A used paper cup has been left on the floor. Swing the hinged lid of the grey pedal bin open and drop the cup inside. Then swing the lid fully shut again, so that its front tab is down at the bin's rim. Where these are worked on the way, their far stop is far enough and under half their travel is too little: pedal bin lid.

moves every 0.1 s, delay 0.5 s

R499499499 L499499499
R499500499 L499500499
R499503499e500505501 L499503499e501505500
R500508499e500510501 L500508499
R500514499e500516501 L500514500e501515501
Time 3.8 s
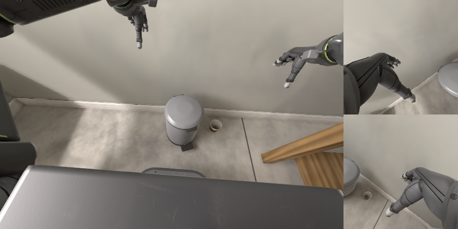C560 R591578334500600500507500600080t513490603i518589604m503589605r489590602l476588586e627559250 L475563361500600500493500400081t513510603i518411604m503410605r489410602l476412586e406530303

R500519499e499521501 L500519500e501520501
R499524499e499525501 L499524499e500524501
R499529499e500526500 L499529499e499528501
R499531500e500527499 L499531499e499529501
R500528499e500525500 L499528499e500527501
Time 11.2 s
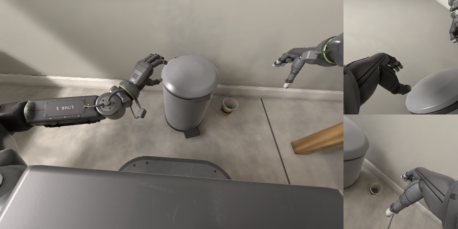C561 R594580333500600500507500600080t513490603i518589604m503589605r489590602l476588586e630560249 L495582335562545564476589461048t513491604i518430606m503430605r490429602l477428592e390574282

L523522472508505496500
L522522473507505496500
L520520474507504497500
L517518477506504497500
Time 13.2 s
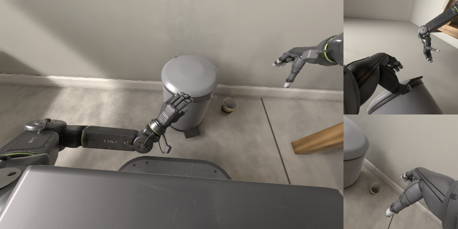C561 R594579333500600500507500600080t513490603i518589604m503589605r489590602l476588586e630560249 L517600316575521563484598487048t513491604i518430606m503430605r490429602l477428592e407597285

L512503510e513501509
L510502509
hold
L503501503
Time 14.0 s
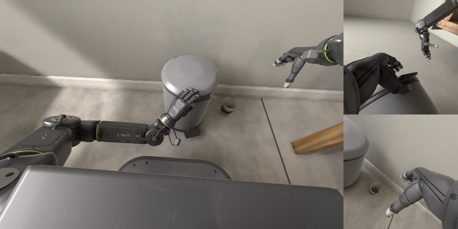C561 R594579333500600500507500600080t513490603i518589604m503589605r489590602l476588586e630560249 L525602322575521563484598487048t513491604i518430606m503430605r490429602l477428592e415599289

Lt500492501i501503501m499503501
Lt500490500i502506500m499503501
Lt500491500i501506500m499503501
Lt501490499i501507499m500504500
Lt501491499i500506499m500504500
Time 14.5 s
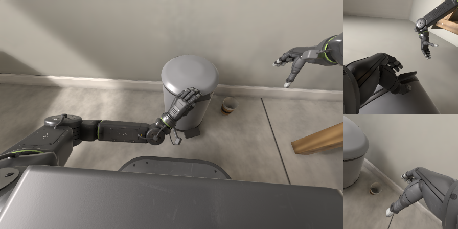C561 R594579333500600500507500600080t513490603i518589604m503589605r489590602l476588586e630559249 L525602323575521563484598486046t513490604i518431606m503431605r490429602l477428592e416599290

Lt501491499i500506499m500504500
Lt501492499m500504500
Lt501492499i499504500m500504500
Lt501492499i499504500m500505500
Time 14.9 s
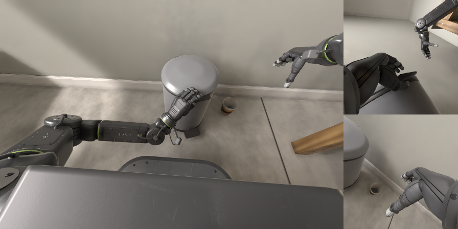C561 R594579333500600500507500600080t513490603i518589604m503589605r489590602l476588586e630559249 L525602323575521563484598486029t513478604i519439606m502435606r490429602l477428592e416599289

Lt501492499i499504500m500505500
Lt501490498i500505499m500505499
Lt500488496i500506499m501505499
Lt500488495i500506498m501505498
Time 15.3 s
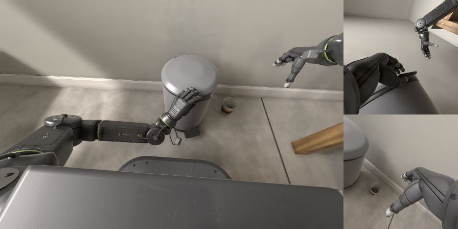C561 R594579333500600500507500600080t513490603i518589604m503589605r489590602l476588586e630559249 L525602323575521563484598486014t515469603i519445605m503440606r490429602l477428592e416599289

Lt499488495i500506498
hold
L500496500499500500500i499506498m500504499
L499491500497500499500
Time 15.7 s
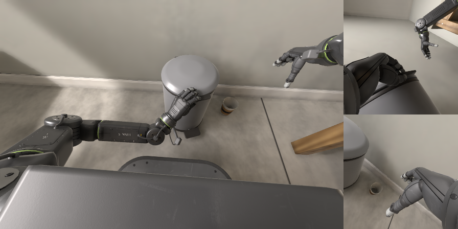C561 R594579333500600500507500600080t513490603i518589604m503589605r489590602l476588586e630559249 L525602323575521563484598486004t515463603i518449605m503445606r490429602l477428592e416599289

L499485501495500499500
L499481501493500498500
L499478502491500498500
L499476503490500497500
L499474504489500497500
L498472505488499497500
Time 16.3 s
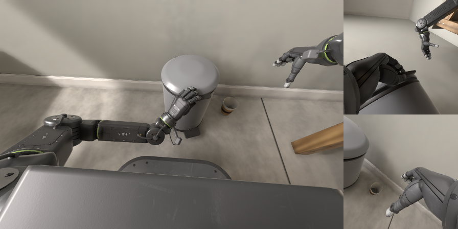C561 R594579333500600500507500600080t513490603i518589604m503589605r489590602l476588586e630559249 L525601323575522562485598484003t514463603i518449605m503446606r490429602l477428592e415598289

L498471506487499496500e498489509
L497469507487500496500
L497468509487500496500
L497467510486500496500
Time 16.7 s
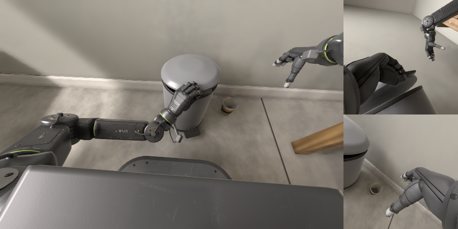C561 R594579333500600500507500600080t513490603i518589604m503589605r489590602l476588586e630560249 L525594323576526560487596474003t514463603i518449605m504446606r490429602l477428592e414597290

L496467512486500496500
L495468513485500496500
L495468515485500496500e498475515
L495469516485500496500
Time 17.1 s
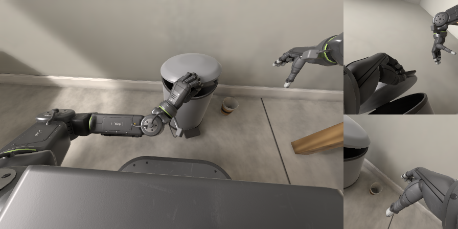C561 R594579333500600500507500600080t513490603i518589604m503589605r489590602l476588586e630560249 L525584326577531556491591461003t514463603i518449605m504446606r490429602l477428592e414593293

L495470517486500496500
L495472517486500496500
L495473518487500496500
L494474519487500497500
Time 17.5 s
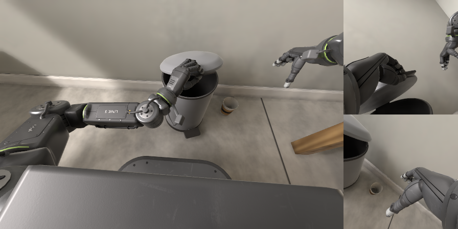C561 R594579333500600500507500600080t513490603i518589604m503589605r489590602l476588586e630560249 L524574329578537550495584446003t514463603i518449605m504446606r490429602l477428592e413588297

L494476519487500497500e496474510
L494478519488500497500
L494479519488500497500
L494481518489500497500
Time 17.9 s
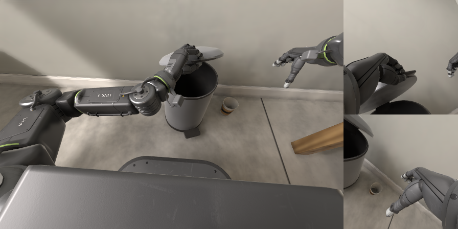C561 R594579333500600500507500600080t513490603i518589604m503589605r489590602l476588586e630560249 L522566335580541544498575434003t514463603i518449605m504446606r490429602l477428592e413580301

L495484516490500497500t499496498
L495486514492499497500t498496498
L496490511494499498500t498495498
L497494507496500499500t498492497
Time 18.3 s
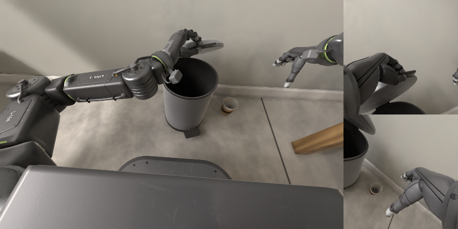C561 R594579333500600500507500600080t513490603i518589604m503589605r489590602l476588586e630560249 L521558340581544538500565424003t514463603i518449605m504446606r490429602l477428592e411572304

L498497503t498490496
Lt498488496
hold
hold
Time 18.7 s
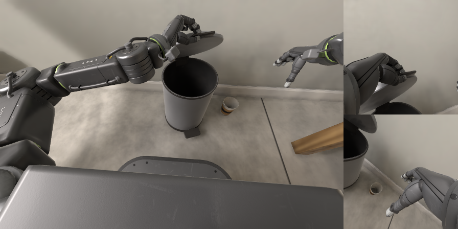C561 R594579333500600500507500600080t513490603i518589604m503589605r489590602l476588586e630560249 L519554345583545534503558418003t513465604i518451604m504447605r490429602l477428592e411567305

hold
L499497504498500499500
L498494508495500499500
L496490514493500498500e498485502
L495488518491500498500
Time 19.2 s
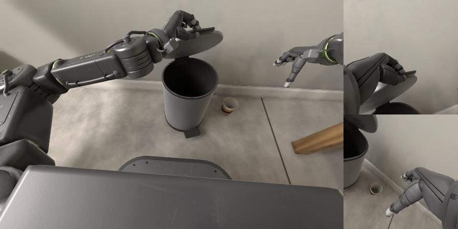C561 R594579333500600500507500600080t513490603i518589604m503589605r489590602l476588586e630559249 L519553346583545533502556417003t513464604i518450604m503446606r490429602l477428592e411566305

L494487522489500497500
L493486524488500497500
L493486526487499497500t497497498
L493486527486499497500t497498498
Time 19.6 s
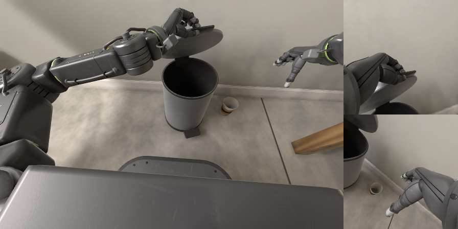C561 R594579333500600500507500600080t513490603i518589604m503589605r489590602l476588586e630559249 L519551348583546531503553415003t512463604i518450604m503446606r490429602l477428592e411564305

L493488528486500496500t496500498
L492488528487500496500t496497498
L492490527488500496500t498492497
L493491524489500497500t499488496i500503499m500500501e503483503
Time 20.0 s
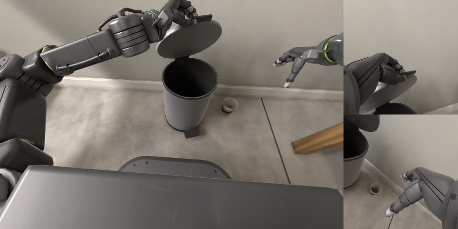C561 R594579333500600500507500600080t513490603i518589604m503589605r489590602l476588586e630560249 L517547355585546526505542409003t512464604i518450604m504447605r490429602l477428592e410558306

L493493522490500497500
L494494518491499498500
L496496513m500502500
hold
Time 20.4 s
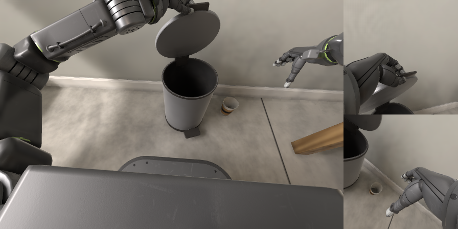C561 R594579333500600500507500600080t513490603i518589604m503589605r489590602l476588586e630560249 L515543363587546519506528404004t510467604i518453603m504448605r490429602l477428592e411553307

L499499503499500500500
hold
hold
L500500499m500503499
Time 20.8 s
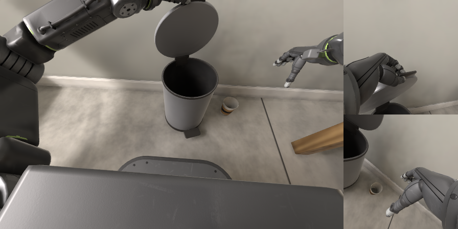C561 R594579333500600500507500600080t513490603i518589604m503589605r489590602l476588586e630559249 L513541369588545514507518402004t509466604i518452604m504447606r490429602l477428592e412549308

L500500500
L498499504498500499500
L497498509496500499500
L496497512495500498500
L496497513495500498500
L497498509496500499500
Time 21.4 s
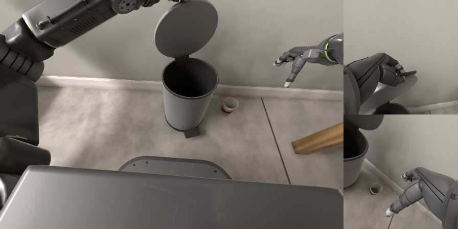C561 R594579333500600500507500600080t513490603i518589604m503589605r489590602l476588586e630559249 L513540370588546514507517402003t509466604i518452604m504447606r490429602l477428592e412548308

L498499505
hold
hold
hold
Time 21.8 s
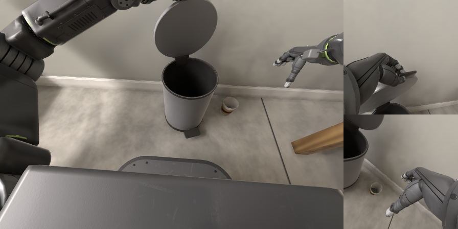C561 R594579333500600500507500600080t513490603i518589604m503589605r489590602l476588586e630559249 L512540373589545512507512401003t509466604i518452604m504447606r490429602l477428592e413548308

L498499504498500499500
L497498508497500499500
L496498511496500498500
L496498511495500498500
L497498508
